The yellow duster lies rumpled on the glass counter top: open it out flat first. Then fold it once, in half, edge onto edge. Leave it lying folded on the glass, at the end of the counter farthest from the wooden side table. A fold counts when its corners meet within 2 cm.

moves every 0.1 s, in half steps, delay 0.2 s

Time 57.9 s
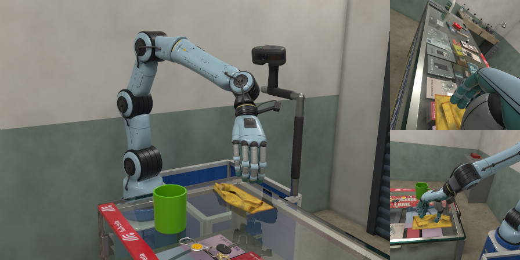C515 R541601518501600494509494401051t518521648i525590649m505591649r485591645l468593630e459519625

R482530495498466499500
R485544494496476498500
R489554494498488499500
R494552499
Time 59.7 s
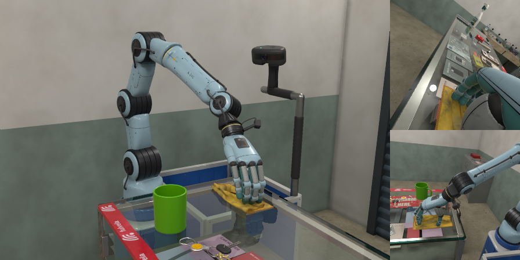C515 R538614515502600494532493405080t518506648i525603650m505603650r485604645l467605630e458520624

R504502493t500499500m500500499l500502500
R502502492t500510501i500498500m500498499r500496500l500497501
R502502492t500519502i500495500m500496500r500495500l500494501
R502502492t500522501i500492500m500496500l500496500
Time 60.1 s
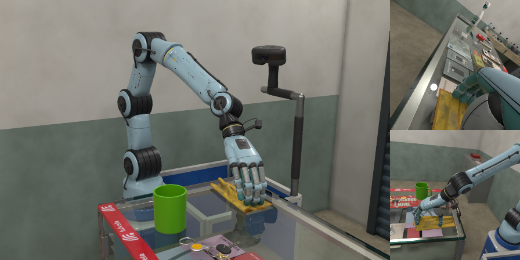C515 R538614514502600494532494405091t518497647i525606650m505605649r485606645l467608629e459520623

Rm500496500r500496500l500498499
Rt501507500i500496500m500496500r500495500l499499498
Rt501503500i500496500m500494500r500492500l499497498
Rt500501500m500494500r500492500l499495498
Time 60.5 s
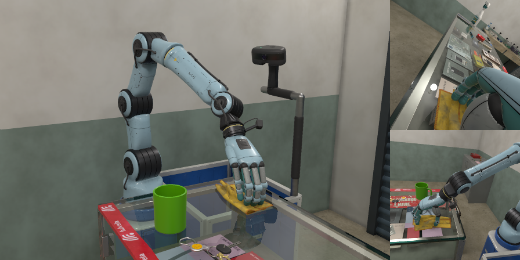C515 R539614513502600494532494405066t518516648i525598650m505601649r485601645l469599632e460520622

Ri500497500m500495500r500493500l499495499
R500504500500500500500i500498499m500496500r500495500l500496500
Rr500496500l500497500
Ri500498500m500498500r500497500l500497500
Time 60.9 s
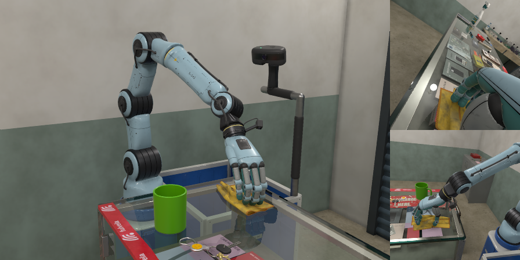C515 R539614513502600494532494405059t518518648i525594649m505594649r485591645l467593630e460520622

hold
R500492500m500499500r500498500l500498500
R499470502i500499500m500499500
R502454501500506500500t500505499i500497500m500497500r500498500l500498500
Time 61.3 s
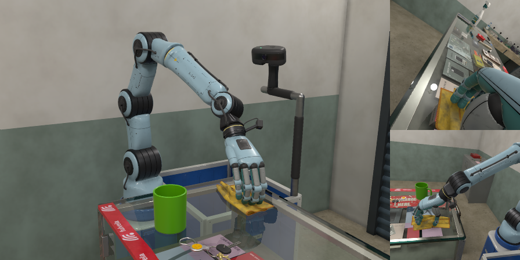C515 R539614513502600495532495405056t518518648i525592649m505591649r485587645l467590630e460520622

R503450499500516500500t501511498i500494499m500496499
R505462496502526501500t501517497i500491498m500494499r500498500l500498500
R505470491503534499500t500501500i500499500m500499500r500496500l500497500
R504478488504540500500t499498501i500498501m500497501r500494500l500495500
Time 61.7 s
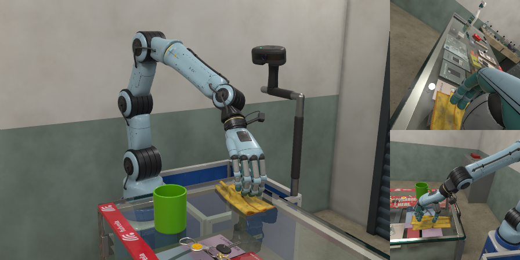C515 R539607512502600495525495403041t519528647i525586648m505587648r485585645l467588630e459519623

R505480487504544500500t499499502i500499501m500497501r500494500l500495500
R506482488504546502500t500502501i500496501r500494500l500495500
R506484488504546502500t500504500i500495500m500495500r500494500l500495500
R507486486504546502500t500505500i500495500m500495500r500494500l500495500
